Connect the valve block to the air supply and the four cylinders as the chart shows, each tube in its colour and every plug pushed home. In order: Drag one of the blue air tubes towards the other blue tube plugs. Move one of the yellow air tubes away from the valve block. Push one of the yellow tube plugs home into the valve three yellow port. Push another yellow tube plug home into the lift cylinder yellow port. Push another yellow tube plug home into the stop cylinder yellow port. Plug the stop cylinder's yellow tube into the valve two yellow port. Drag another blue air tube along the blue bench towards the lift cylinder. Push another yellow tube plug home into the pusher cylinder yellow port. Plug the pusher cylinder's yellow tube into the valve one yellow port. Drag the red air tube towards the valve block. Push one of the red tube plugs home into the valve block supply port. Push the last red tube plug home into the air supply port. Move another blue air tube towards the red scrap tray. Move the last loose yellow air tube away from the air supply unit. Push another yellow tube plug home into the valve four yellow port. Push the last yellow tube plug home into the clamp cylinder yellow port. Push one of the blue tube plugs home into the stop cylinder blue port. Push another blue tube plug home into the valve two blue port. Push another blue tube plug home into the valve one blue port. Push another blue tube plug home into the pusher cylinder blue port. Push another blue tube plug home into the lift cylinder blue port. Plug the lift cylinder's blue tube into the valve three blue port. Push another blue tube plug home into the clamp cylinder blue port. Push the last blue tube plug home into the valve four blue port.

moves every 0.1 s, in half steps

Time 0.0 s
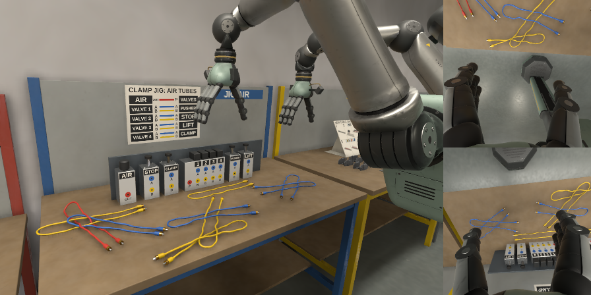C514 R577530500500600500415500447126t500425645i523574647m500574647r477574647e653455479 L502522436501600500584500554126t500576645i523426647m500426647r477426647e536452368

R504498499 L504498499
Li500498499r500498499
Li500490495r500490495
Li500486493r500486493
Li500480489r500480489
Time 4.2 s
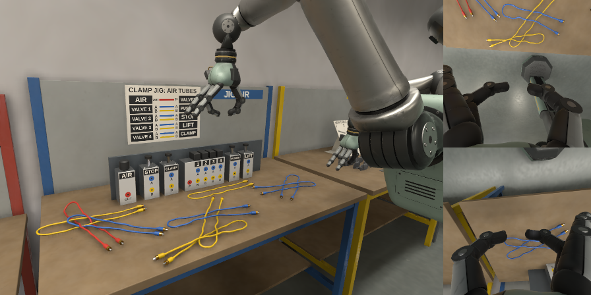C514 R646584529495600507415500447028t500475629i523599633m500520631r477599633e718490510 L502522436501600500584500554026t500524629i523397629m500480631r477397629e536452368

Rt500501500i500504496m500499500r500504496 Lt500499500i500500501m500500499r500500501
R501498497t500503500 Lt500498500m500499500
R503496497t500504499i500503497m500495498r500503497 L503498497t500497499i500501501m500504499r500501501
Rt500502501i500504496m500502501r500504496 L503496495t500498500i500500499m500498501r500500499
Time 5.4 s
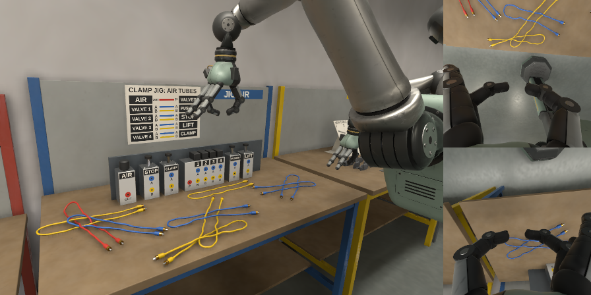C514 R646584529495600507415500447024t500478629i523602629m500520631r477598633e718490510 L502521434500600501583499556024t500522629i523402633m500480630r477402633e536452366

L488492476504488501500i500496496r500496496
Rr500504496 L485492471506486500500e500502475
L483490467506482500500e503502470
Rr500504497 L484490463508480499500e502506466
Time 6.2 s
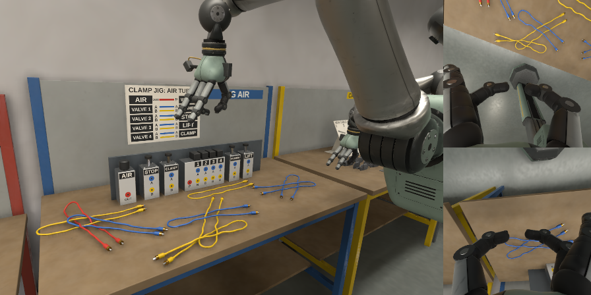C514 R646583529495600507415500447024t500478629i523602629m500520631r477603629e718490510 L494519419500599513562490578024t500522629i523402633m500480630r477402633e536456348

L484502450513472494500i500496496r500496496e495524445
L487508452512472492500e495530445
L487512454512470492500e495534445
L491518457513470489500e495540445
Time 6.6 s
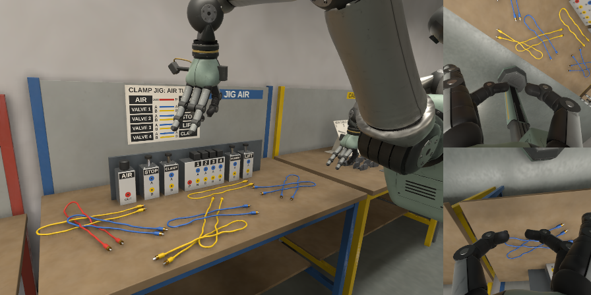C514 R646584529495600507415500447024t500478629i523602629m500520631r477602629e718490510 L491521410502597522545479587024t500522629i523402633m500480630r477402633e535463335

L494522462515470489500i500496496r500496496e493546445
L496526468515472487500e490552449
L500530473514472485500e487556454
L503536482514474483500e485560459
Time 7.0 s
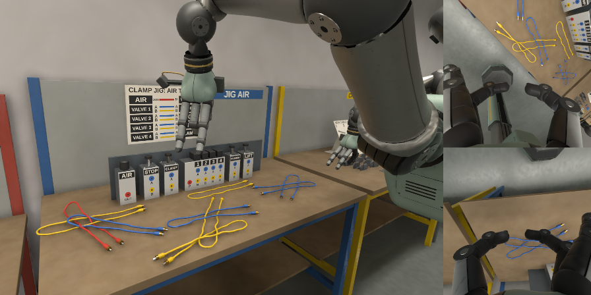C514 R646583529495600507415500447024t500478629i523602629m500520631r477602629e718490510 L490528403506593535519464591024t500522629i523403634m500480630r477403634e534475323

L508540493514474479500e482566464
L511540503514474477500i500496496r500496496
L514546512511472476500
L519550521508472472500e471574488
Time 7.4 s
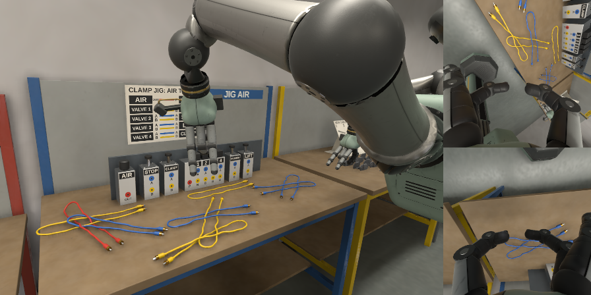C514 R646583529495600507415500447024t500478629i523602629m500520631r477602629e718490510 L492538405514588546493454589024t500522629i523403634m500480630r477403634e530490316

L523556533504468467500e464578499
L527562544501464462500r500496497e460578513
L532568555496462459500i500496497e459572523
L539568563489460457500e455570535
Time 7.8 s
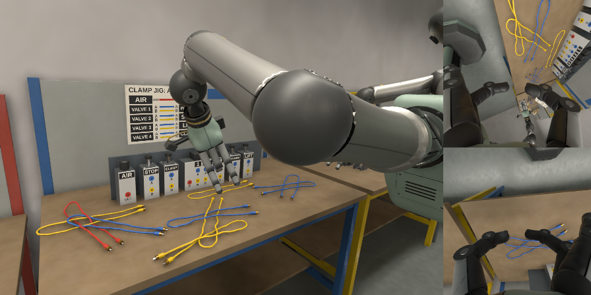C514 R646583529495600507415500447024t500478629i523602629m500520631r477602629e718490510 L498552416526582550457463582024t500522629i523402634m500480630r477401633e522507317

L544562566485460459500r500496496e456562545
R504500499 L548558567481462460500i500496496e457554551
L553552567478464463500i500496497r500496497e457542558
L557548566473464469500
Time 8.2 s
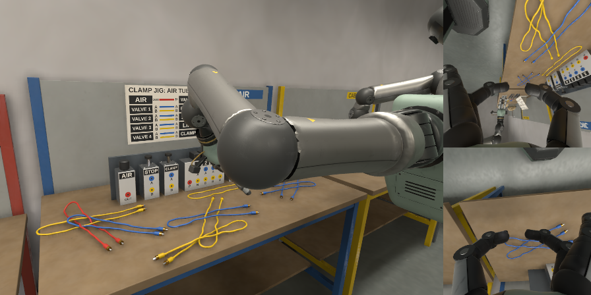C514 R646584529495600507415500447024t500478629i523602629m500520631r477602629e718490510 L509565431536581546428492569024t500522629i523399631m500480630r477400631e512518328

L555540562473466473500
L559536559471468476500e469520567
L557532555471468480500e473506567
L556526551470468486500e474496569
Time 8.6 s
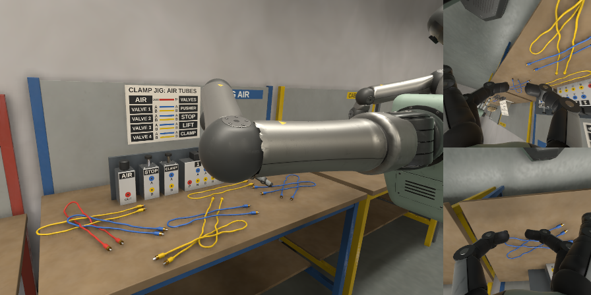C514 R646584529496600507415500447024t500478629i523602629m500520631r477602629e718490510 L521573444540584537415519548024t500522629i523397629m500480630r477397629e506522342

L554524544470468491500e478492570
L550522539470468493500e479484567
L542520533472468496500e486480567
L538518526473468500500e488474562
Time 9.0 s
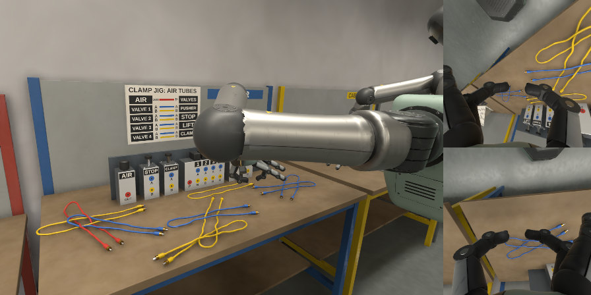C514 R646584529495600507415500447024t500478629i523602629m500520631r477602629e718490510 L531578452535590526407530521024t500522629i523397629m500480630r477397629e502519357

L532516521476468503500e493472559
L526514517477468507500e497464558
L519514513480468509500e500466552
L513510508482468510500e505462549
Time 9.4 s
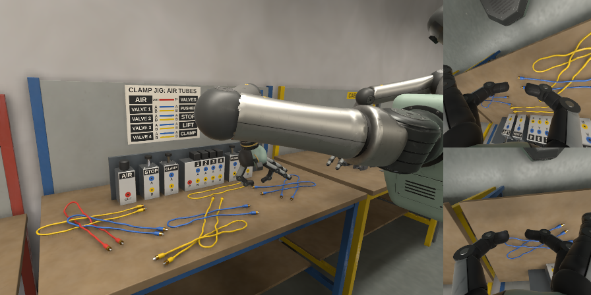C514 R646584529495600507415500447024t500478629i523602629m500520631r477602629e718490510 L535582455525595518404526493024t500522629i523397629m500480630r477397629e501512369

L508508506483470512500e504464547
L503506503485472513500e508462544
L498504501490472514500e509462535
L496502499492474513500e510466531
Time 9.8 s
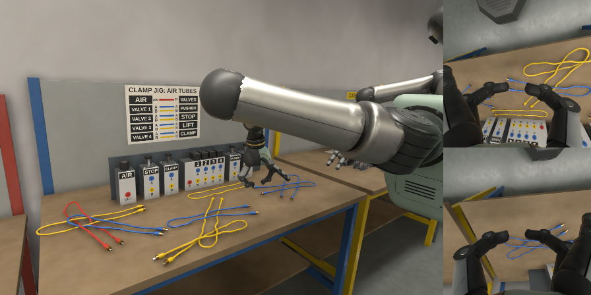C514 R646584529495600507415500447024t500478629i523602629m500520631r477602629e718490510 L535583456513598513405516472024t500522629i523397629m500480630r477397629e502504377

L493502498493476513500e511468528
L491500497493478513500e510470526
L491498497495480510500e512472525
L492498496497482509500e510476520
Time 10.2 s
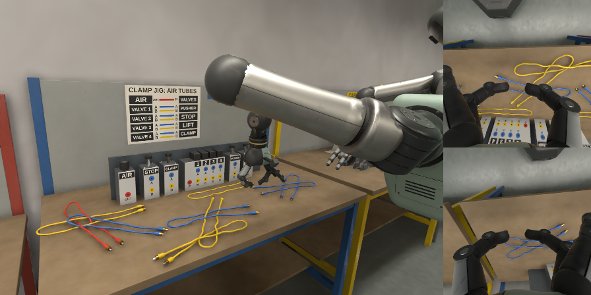C514 R646584529495600507415500447024t500478629i523602629m500520631r477602629e718490510 L533584456503600509411506456024t500522629i523397629m500480630r477397629e505497382

L492498496499486509500
L492498496498488507500e506486513
L495498497497490505500
L497498499499494504500
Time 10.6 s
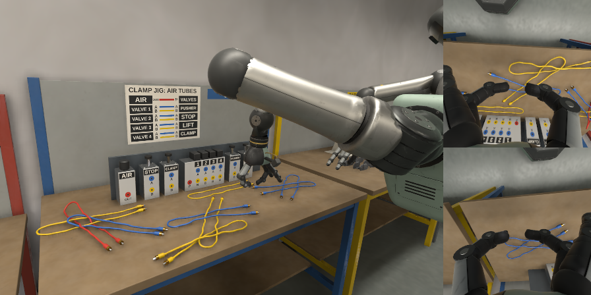C514 R646584529495600507415500447024t500478629i523602629m500520631r477602629e718490510 L531583455496600507415500447024t500522629i523397629m500480630r477397629e506494384

hold
hold
L501498496
B504495500
B512486501
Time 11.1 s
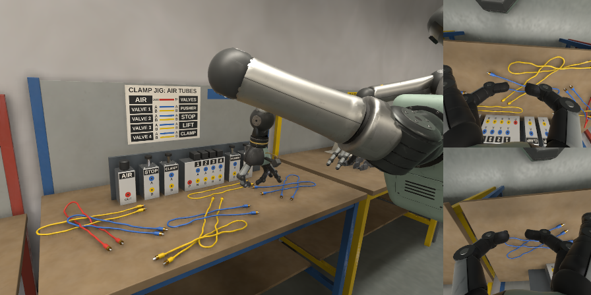C514 R646584529495600507415500447024t500478629i523602629m500520631r477602629e718490511 L531584455495600507416500446024t500522629i523397629m500480630r477397629e506494385

B521475502
B529466503
B535458503
B538455504
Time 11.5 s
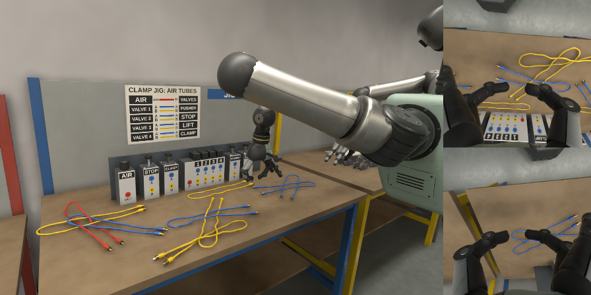C514 R650584547495600507416500446024t500478629i523602629m500520631r477602629e723490529 L535584473495600507416500446024t500522629i523397629m500480630r477397629e512494402

B537456504
B535459503
B529467502
B521476502
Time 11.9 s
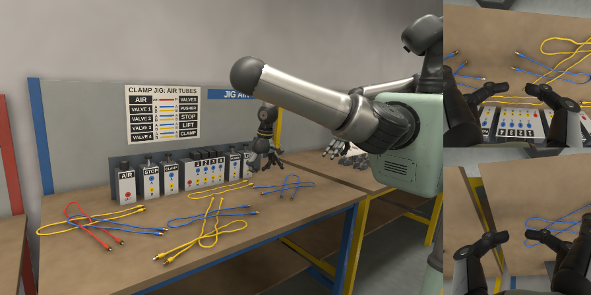C514 R656584570495600507416499445024t500478629i523602629m500520631r477602629e728490551 L542583494495600507417500445024t500522629i523397629m500480630r477397629e518494422

B511487501
hold
hold
hold
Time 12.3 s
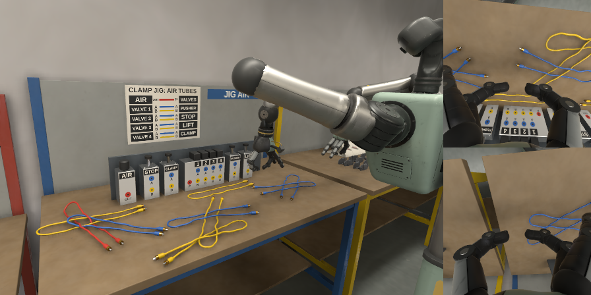C514 R657583572495600507416500445024t500478629i523602629m500520631r477602629e729490555 L543583497495600507417500445024t500522629i523397629m500480630r477397629e519494425

L501500502
hold
hold
hold
